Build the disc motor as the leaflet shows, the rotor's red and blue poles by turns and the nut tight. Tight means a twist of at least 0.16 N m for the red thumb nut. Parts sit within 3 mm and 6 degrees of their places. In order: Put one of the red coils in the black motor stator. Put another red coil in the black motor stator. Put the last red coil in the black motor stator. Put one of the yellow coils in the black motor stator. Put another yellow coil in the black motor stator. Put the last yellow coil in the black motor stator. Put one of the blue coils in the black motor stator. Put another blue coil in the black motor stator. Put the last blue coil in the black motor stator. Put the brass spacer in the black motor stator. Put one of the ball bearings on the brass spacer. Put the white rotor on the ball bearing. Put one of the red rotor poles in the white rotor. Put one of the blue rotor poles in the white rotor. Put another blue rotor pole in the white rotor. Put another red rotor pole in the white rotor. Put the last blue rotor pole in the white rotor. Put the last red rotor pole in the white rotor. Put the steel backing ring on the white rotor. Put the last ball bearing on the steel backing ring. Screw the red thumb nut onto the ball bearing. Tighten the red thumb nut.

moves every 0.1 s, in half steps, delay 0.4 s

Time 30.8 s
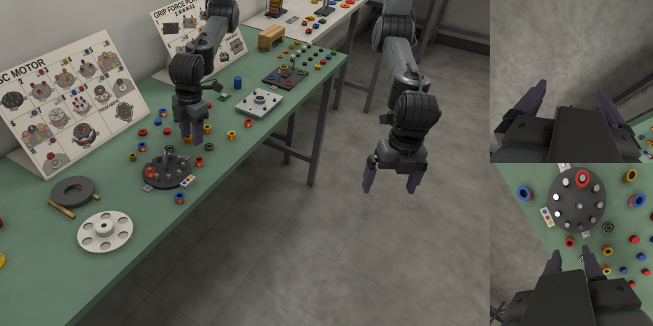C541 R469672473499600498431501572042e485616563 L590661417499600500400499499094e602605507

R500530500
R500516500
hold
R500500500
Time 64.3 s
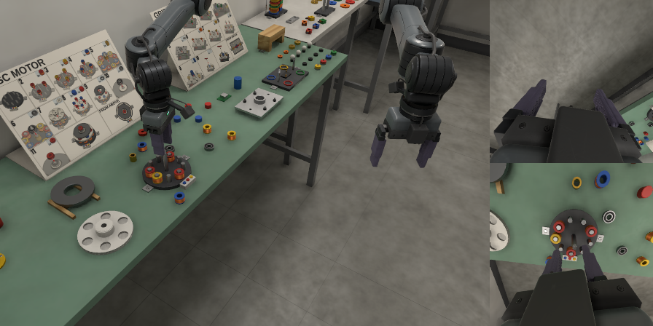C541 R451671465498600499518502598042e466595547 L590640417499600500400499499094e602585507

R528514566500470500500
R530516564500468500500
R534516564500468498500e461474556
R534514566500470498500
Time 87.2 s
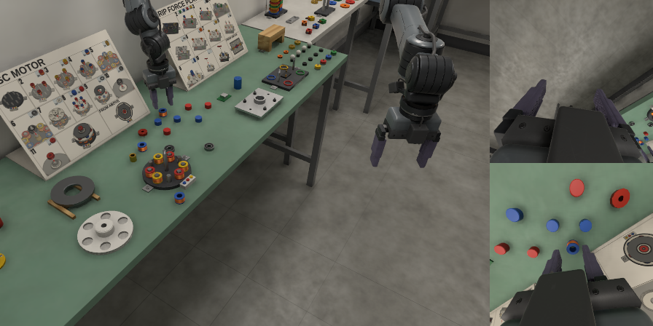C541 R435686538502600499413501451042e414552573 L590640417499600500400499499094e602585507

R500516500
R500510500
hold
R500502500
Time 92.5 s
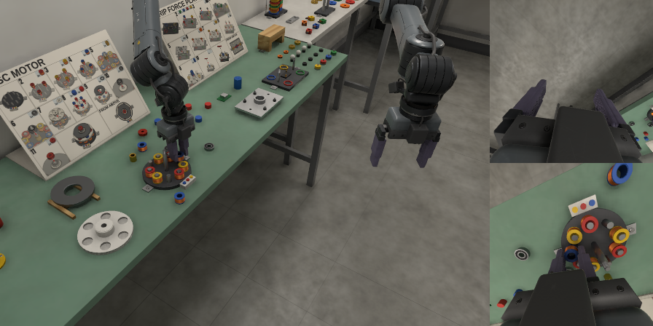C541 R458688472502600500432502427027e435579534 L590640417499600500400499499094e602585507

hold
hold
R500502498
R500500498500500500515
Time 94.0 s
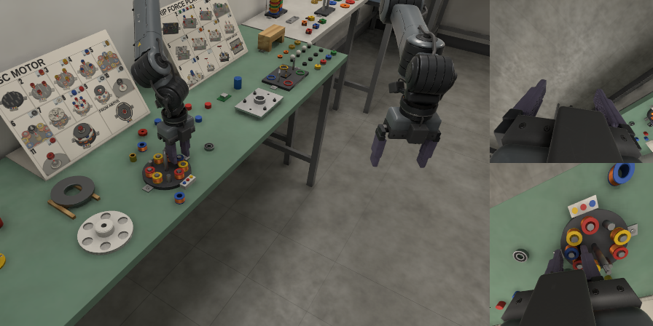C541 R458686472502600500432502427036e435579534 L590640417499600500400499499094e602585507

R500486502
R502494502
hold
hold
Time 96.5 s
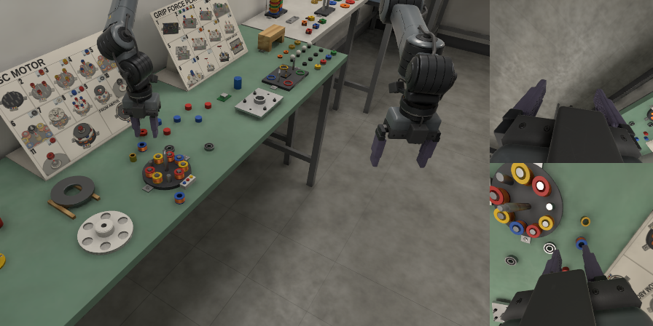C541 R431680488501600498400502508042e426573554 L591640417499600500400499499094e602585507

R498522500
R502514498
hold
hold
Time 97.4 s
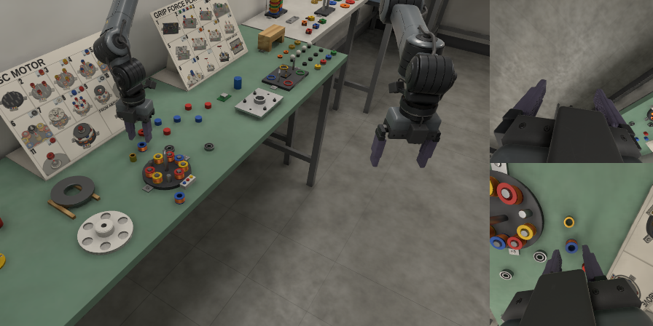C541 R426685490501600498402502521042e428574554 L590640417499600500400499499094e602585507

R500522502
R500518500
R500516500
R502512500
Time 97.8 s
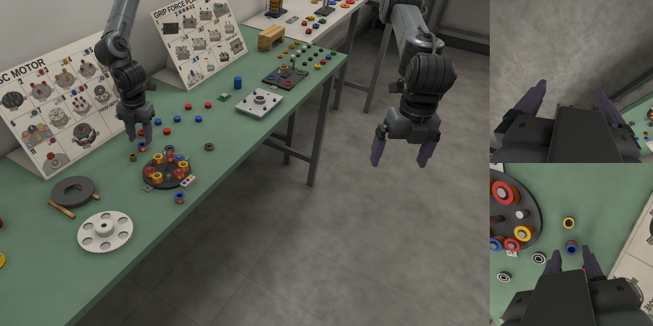C541 R426689490501600498402502521042e429576553 L590640417499600500400499499094e602585507

R502506500
hold
hold
R498500500500500500479
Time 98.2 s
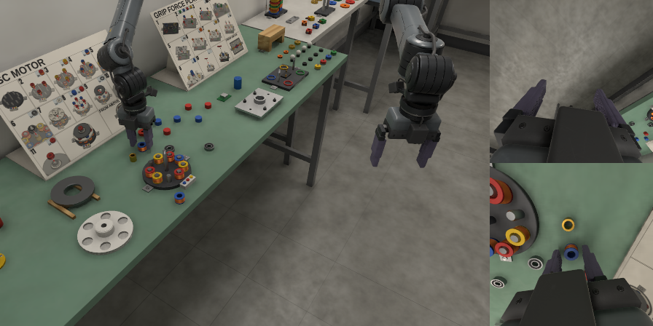C541 R427693490501600498402502521042e431577551 L590640417499600500400499499094e602585507

hold
hold
hold
hold
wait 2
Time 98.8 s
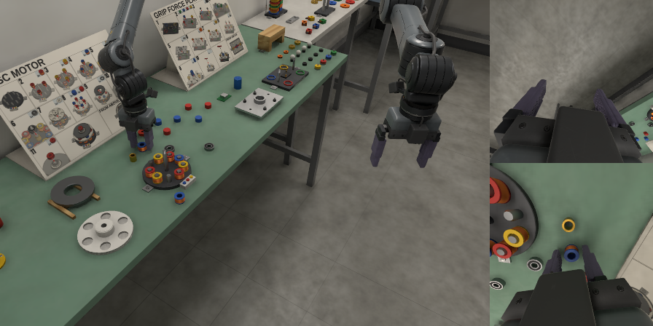C541 R427693490501600498402502521042e431577551 L590640417499600500400499499094e602585507

R500500500500500500493
hold
R500500500500500500504
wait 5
R500484500
R500466500
R500448494
R505440484
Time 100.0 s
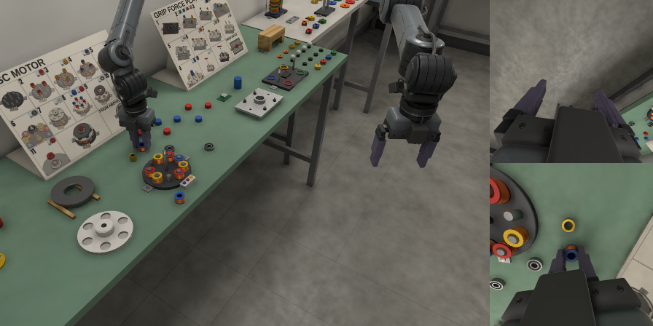C541 R427693490501600498402502521027e431577551 L590640417499600500400499499094e602585507

R519456457
R534478432
R541490421
R533496426
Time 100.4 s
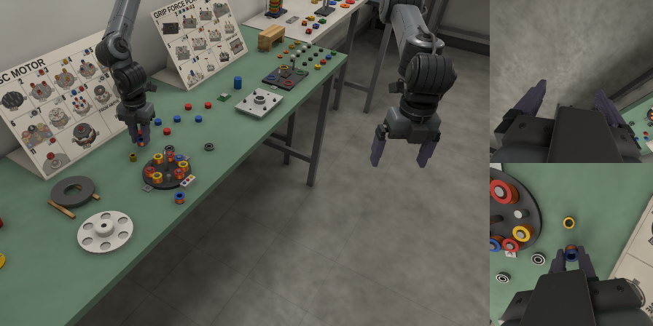C541 R427684489501600498402501521027e427574554 L590640417499600500400499499094e602585507

R528502440
R523508452
R514516473
R507520488
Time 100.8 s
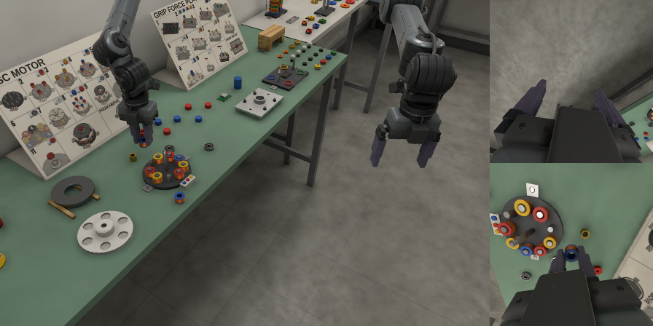C541 R434679475501600498402502521027e432578542 L591640417499600499400499499094e602585507

R500514496
hold
R500500500
hold
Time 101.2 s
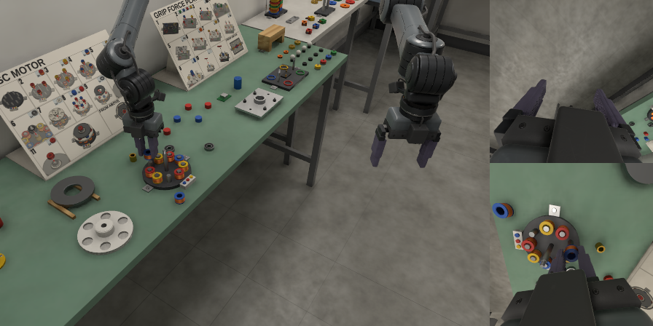C541 R438682466501600498402502521027e436580535 L591640417499600499400499499094e602585507

hold
hold
R500504500
R500508502
R502506500
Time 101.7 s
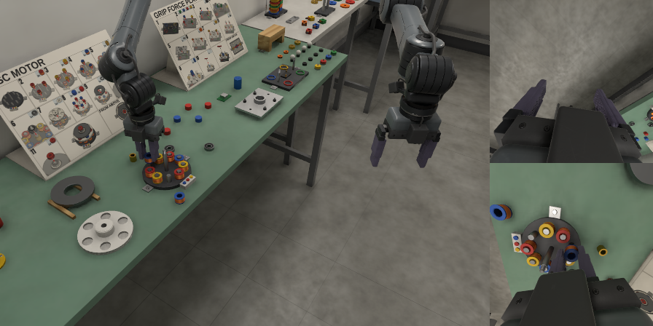C541 R438683466501600498402502521027e437580535 L590640417499600500400499499094e602585507

R502504500
R500506500
R500508502
R500510500
R500512500
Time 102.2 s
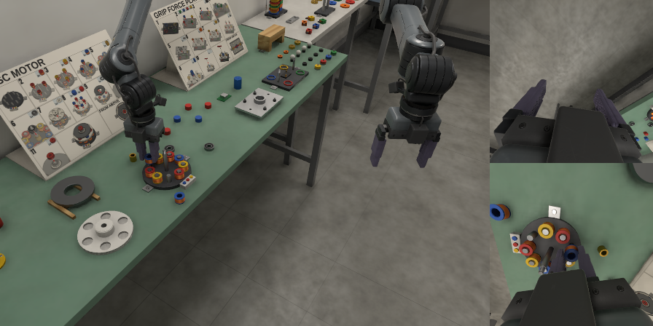C541 R438684466501600498402502521027e437580534 L590640417499600500400499499094e602585507

R500512500
R500514502
R500514502
R500512502
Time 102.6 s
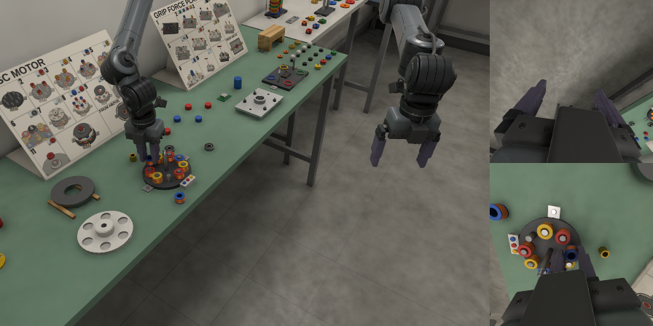C541 R438687466501600498402502521027e438581533 L590640417499600500400499499094e602585507

R500508502
hold
hold
R502500502
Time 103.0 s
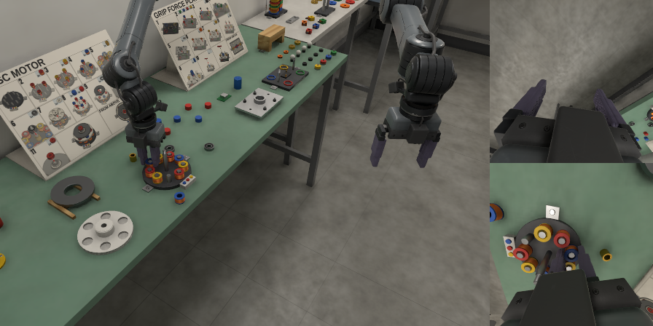C541 R438689466501600498402502521027e439581533 L590640417499600500400499499094e602585507

R502498500500500500515
R502498500500500500509
hold
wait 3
R498498500
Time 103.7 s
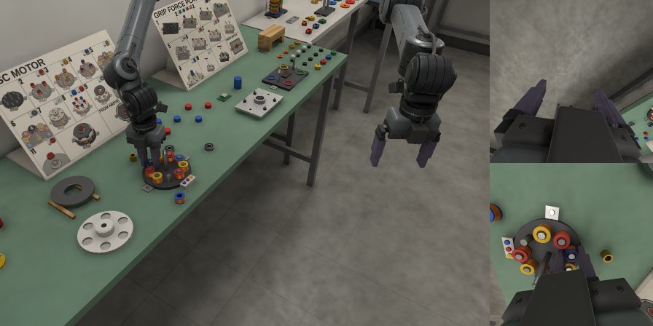C541 R438690466501600498402501521027e439581533 L590640417499600500400499499094e602585507

R500490500
R500478500
R498466500
R498458500
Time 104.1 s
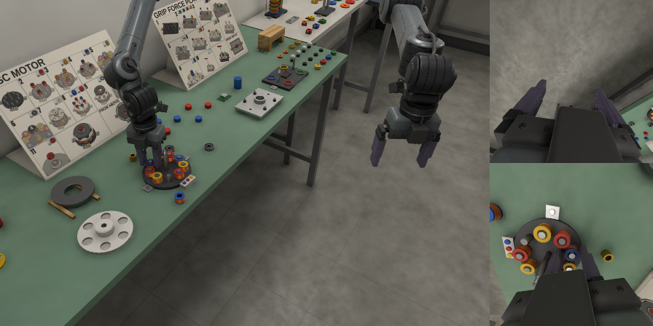C541 R438690466501600498402502521036e439581533 L590640417499600500400499499094e602585507

R500454500
R500452500
R500458500
R500466500
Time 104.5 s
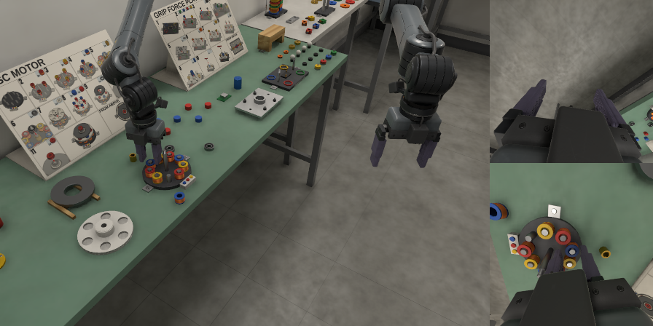C541 R438684466501600498402501521036e436580536 L590640417499600500400499499094e602585507

R502474498
R500482500
R500490502
R500496500
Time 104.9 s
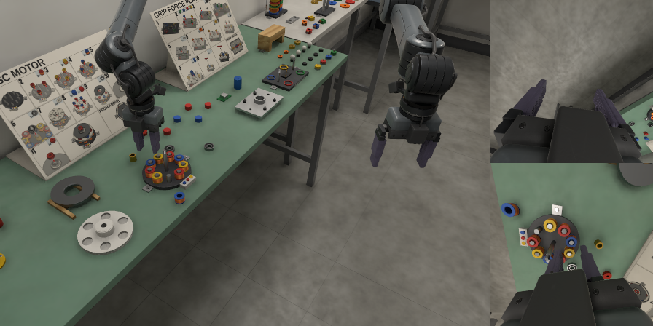C541 R438674466501600498402501521036e434579538 L590640417499600500400499499094e602585507

hold
hold
R506500496500506500500
R511500489500512500506
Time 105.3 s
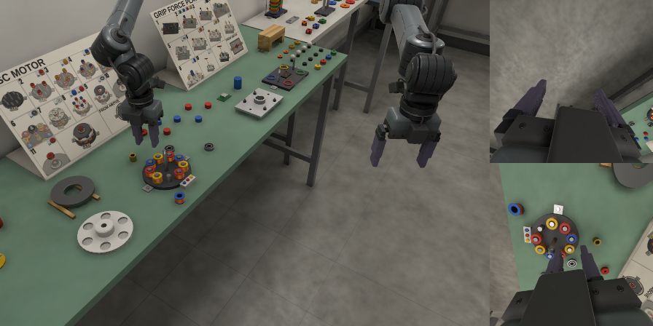C541 R438670466501600498402502521036e433578538 L590640417499600500400499499094e602585507

R515500481500518500500
R518500475500524500500
R522500471502528500500
R526500468500530500500
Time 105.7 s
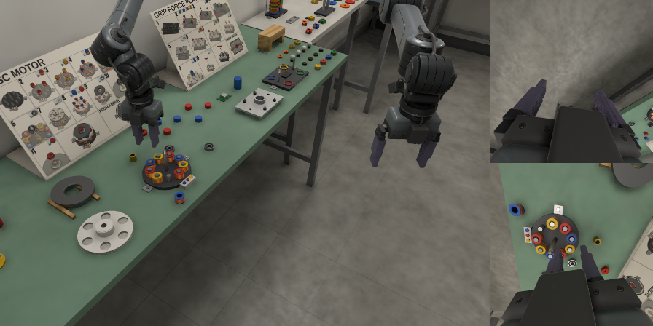C541 R439670465501600498403502525036e434579537 L590640417499600500400499499094e602585507

R524502468500532500500
R524504472500532500500
R526504470500530500500
R526502470500530500500
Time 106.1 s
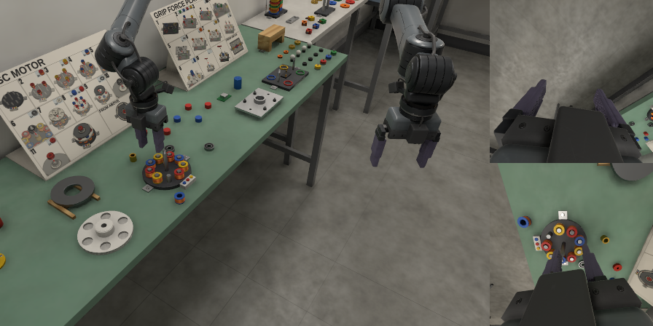C541 R443670460501600498410501543042e440582532 L590640417499600500400499499094e602585507

R526504470500532502500
R528508470500532502500
R528510468500532500500
R526512466500532500500
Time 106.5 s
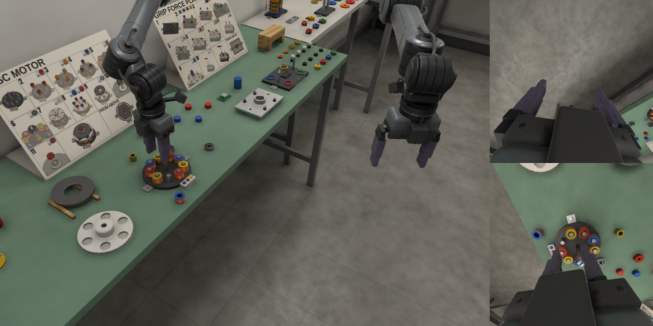C541 R449671453501600498422501563042e446584527 L591640417499600500400499499094e602585507

R526514466498530500500
R528516468498530500500
R526518468500530500500
R522522469500528500500
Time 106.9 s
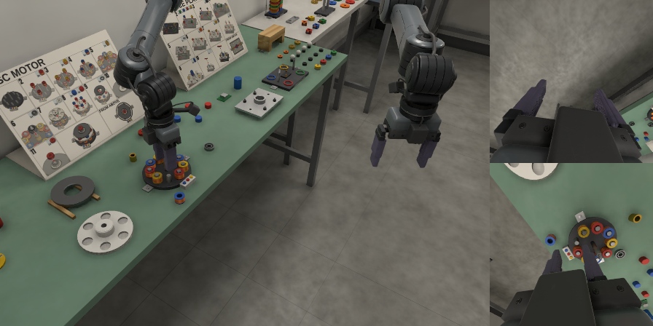C541 R455673446500600499441501580042e453585521 L591640417499600500400499499094e602585507

R516528475498522500500
R509532485498516500500
R504532494
R502526496
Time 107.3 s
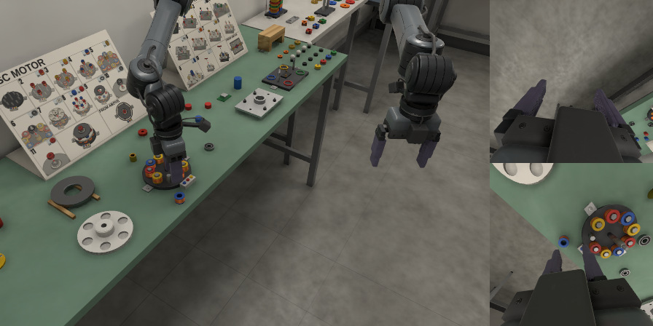C541 R461677439500600499461501592042e459585515 L590640417499600500400499499094e602585507

R500514500
hold
hold
R500506500
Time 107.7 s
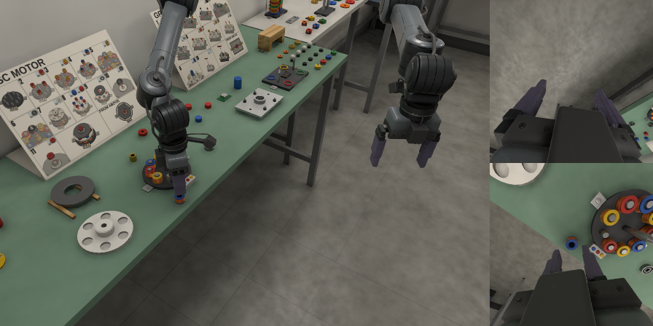C541 R462684436500600498470502595042e462584510 L590640417499600499400499499094e602585507

R500512500
R500518502
R498524502
R498524502
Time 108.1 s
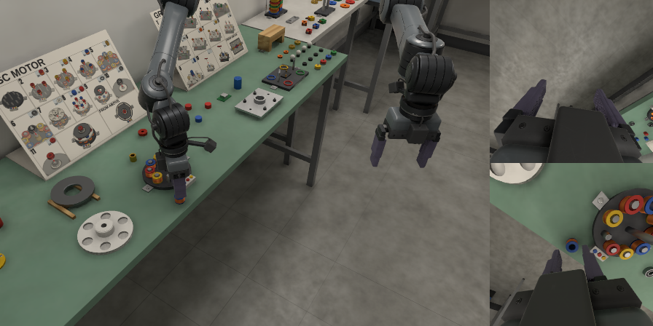C541 R462685436499600498470502595042e462584510 L590640417499600500400499499094e602585507

R500520502
R500516502
R500514502
hold
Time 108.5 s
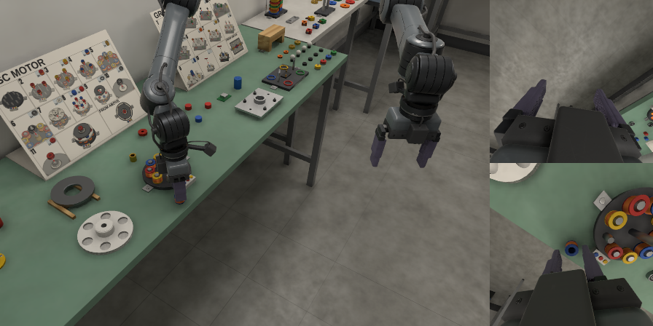C541 R462690436499600498470502595042e463582507 L590640417499600500400499499094e602585507

hold
hold
R498500500500500502479
R500500500
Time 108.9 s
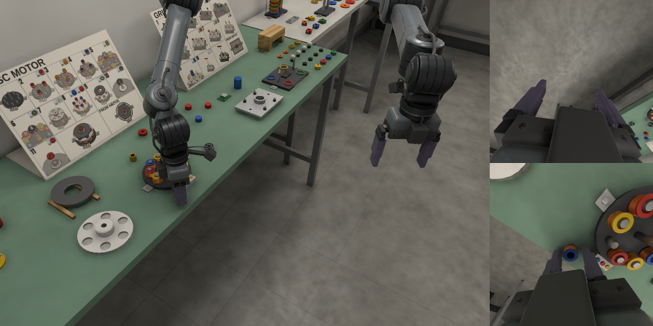C541 R462693436499600498470502595042e465582505 L590640417499600500400499499094e602585507

hold
hold
hold
hold
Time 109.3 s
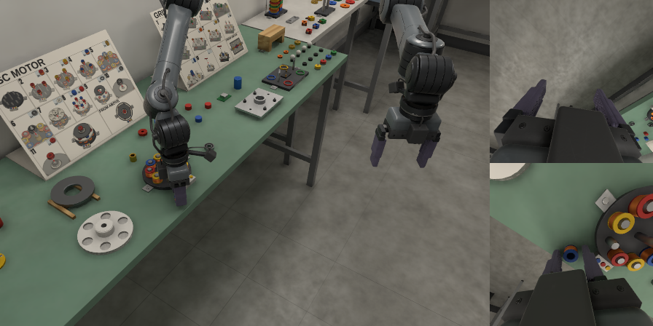C541 R462693436499600498470502595042e465582505 L590640417499600500400499499094e602585507

R498500500500500500492
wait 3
R500488500
R498472498
R498458500502500498500e477508523
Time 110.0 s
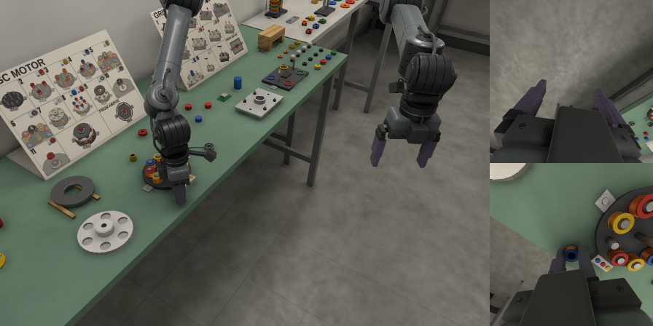C541 R462693436499600498470502595027e465582505 L590640417499600500400499499094e602585507

R498448504
R489450519
R480460537
R473478552500500500500
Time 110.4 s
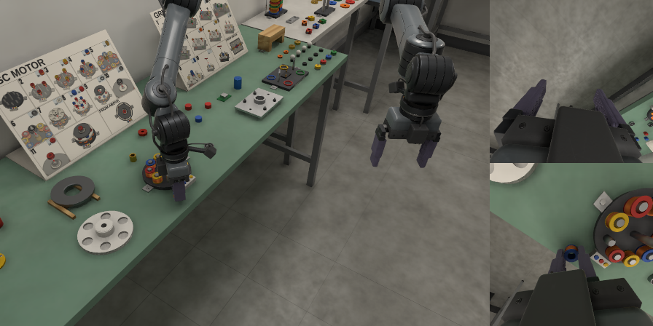C541 R462688436499600498470502595027e462583509 L591640417499600500400499499094e602585507

R469494554
R473508548
R480516533
R489520517
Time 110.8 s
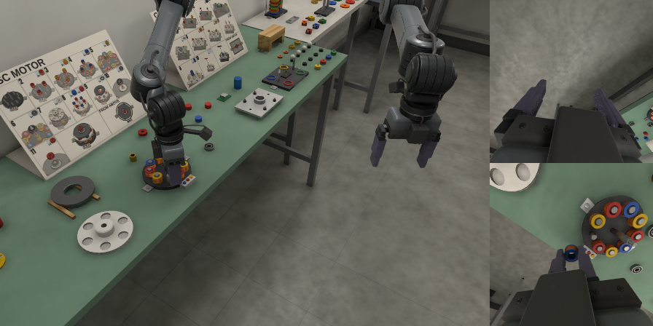C541 R458679443499600498470502595027e457587521 L590640417499600500400499499094e602585507

R496520506
R500512500
hold
hold
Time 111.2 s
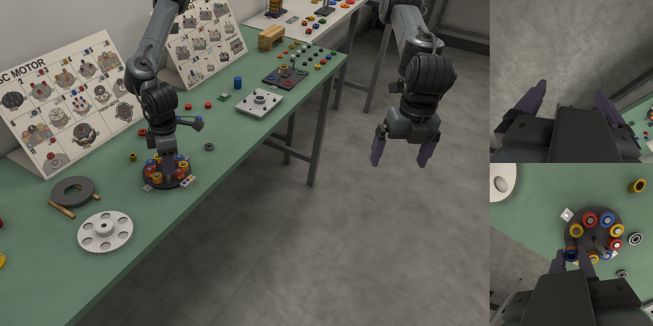C541 R453682451499600498470501595027e454588527 L590640417499600500400499499094e602585507

hold
R496504502
R494506504
R496506504
R498506502
